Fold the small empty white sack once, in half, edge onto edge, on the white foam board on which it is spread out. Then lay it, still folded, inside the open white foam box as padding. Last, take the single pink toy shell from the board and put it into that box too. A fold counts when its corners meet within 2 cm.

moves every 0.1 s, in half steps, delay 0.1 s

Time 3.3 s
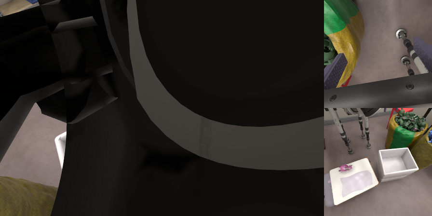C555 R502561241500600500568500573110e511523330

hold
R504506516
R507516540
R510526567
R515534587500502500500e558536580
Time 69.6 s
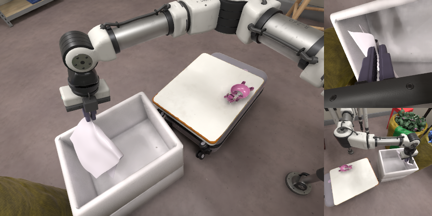C555 R430611319468594489581533549006e533558358

R497566497500500503500e501532499
R497552497
R499528499
R499510501
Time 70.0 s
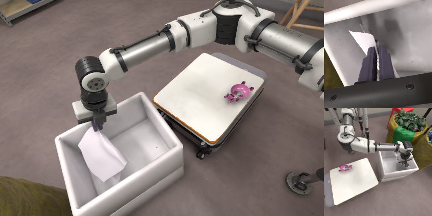C555 R429625319467594489580534549006e533565357

hold
hold
hold
hold
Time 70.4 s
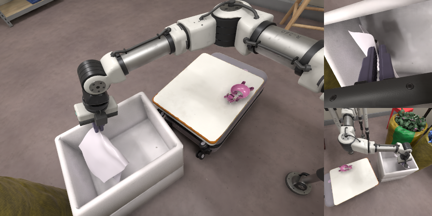C555 R429626319467594489580534549006e533566357

R500516500501500501500
R500536500
R503550503503500500500
R505550506e501518499
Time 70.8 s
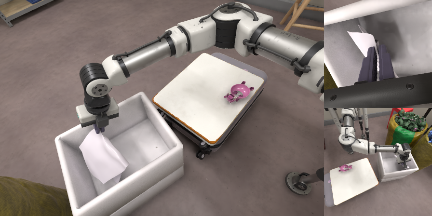C555 R429630319466593489580535549006e533568357

R514548509503500497500e507514502
R521548514e508514503
R522546515503502497500e511518503
R524546514503502494500e510518502
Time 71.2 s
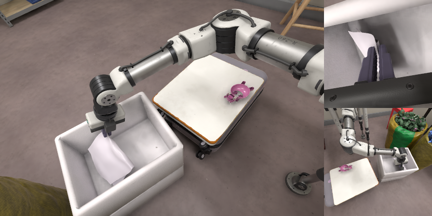C555 R431639320467594491580533550006e535571357

R525546515505500493500e506516500
R526546517506500492500e506514500
R526546517506502492500e506512500
R526546517506502492500e506512500
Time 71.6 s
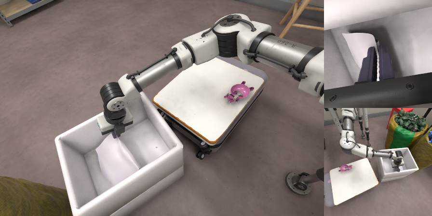C555 R437650324472596495582527551006e537575358

R524544514505500490500e500512497
R521542514505500490500e495514494
R518540511506502492500e495510494
R518540511507502490500e490508493
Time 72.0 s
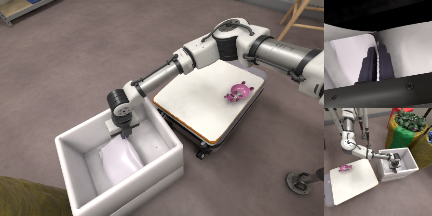C555 R441659327477597498584521551006e537578357

R515536511506502489500e493508493
R514534509505500490500e489510491
R508520506
R504508502501500499500
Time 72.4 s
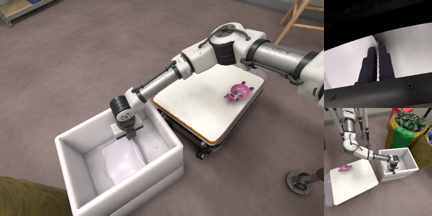C555 R445667329484599502586512550006e535580355

hold
hold
R497500497500500500505
R496500496501500499514
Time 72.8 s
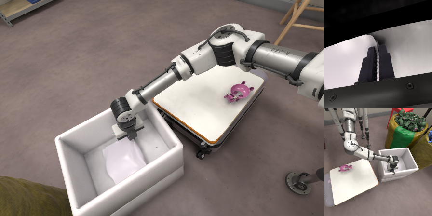C555 R445669330485599503586511551006e535580355

R496502496
R496502496502502496516
R493502493502502496500
R493500490502500496508
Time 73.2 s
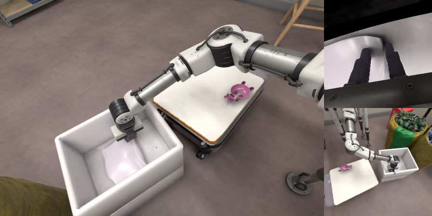C555 R445669329486599504586510551026e533580354

R495500491503500497500
R495496491503500497500
R497486494
R500476497500500497504
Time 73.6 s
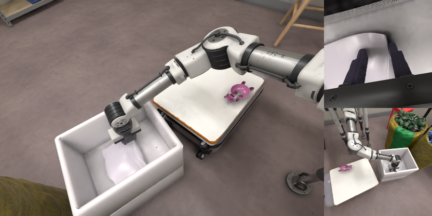C555 R443669327490599506586506550036e530580352

R503470497502502496500
R506466497
R514456495499500496500e505468512
R520448492496500493500
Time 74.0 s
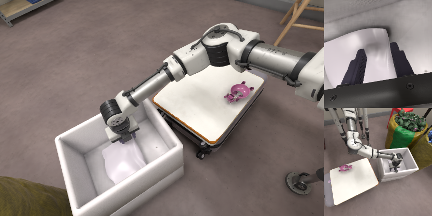C555 R444663326492599507587504550040e530577353

R520446492498500491500
R517454492497500494500
R512472495499500496500
hold
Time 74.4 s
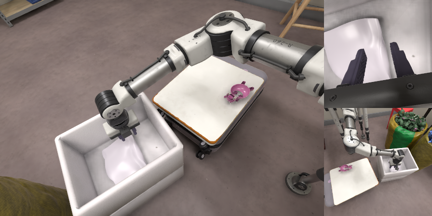C555 R448652324496600505587501550040e531570355

hold
hold
R495514507500500500488
R492528512499500501476
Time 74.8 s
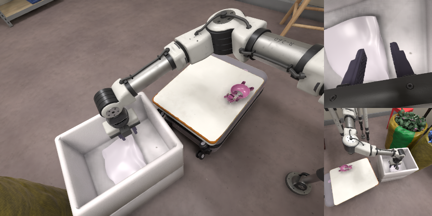C555 R449651324497600505587500550040e531570356

R491534514
R489532515500500500467
R489532515e489510491
R491532514500500500486
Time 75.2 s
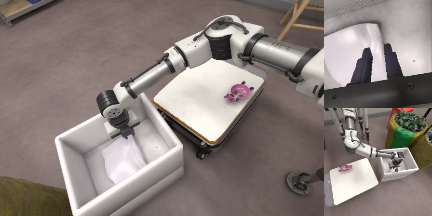C555 R447656327497600504587501550021e531574354

R493526510
R497524506
R497520503
R497520500
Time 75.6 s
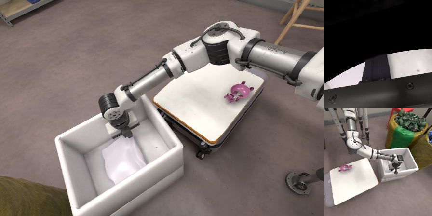C555 R445663329497600504587500550000e529577353

R497516497
R496512496
R492510494
R489508494
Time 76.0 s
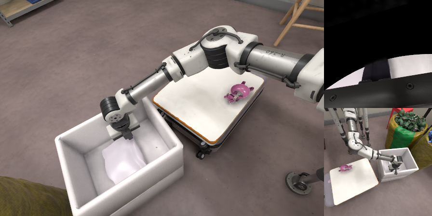C555 R445667329497600504587501550000e528579352

R490508495
R492508494
R490508493
R489506494
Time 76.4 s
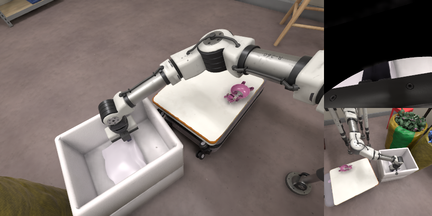C555 R443668328497600504587500549000e526580350

hold
hold
hold
R497488494
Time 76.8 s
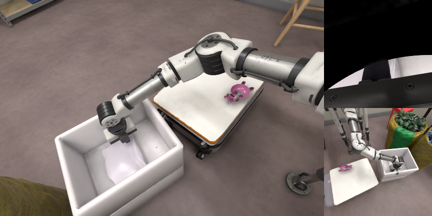C555 R441669327497600504587500549000e525581349

R492476488e490482498
R480476475499498499500e476484486
R467484465497498497500e467492473
R458494457496500496500
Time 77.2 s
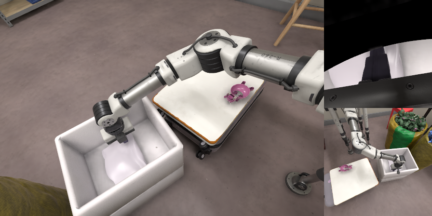C555 R439666324497600504587500550000e523578348

R455498454494500497500
R463508460496500498500
R473514471
R484520480499500499500
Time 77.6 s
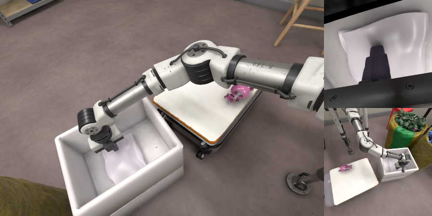C555 R430665315500600501587500550000e514580339

R493522487
R502520487
R505514485
R508506479e501498501
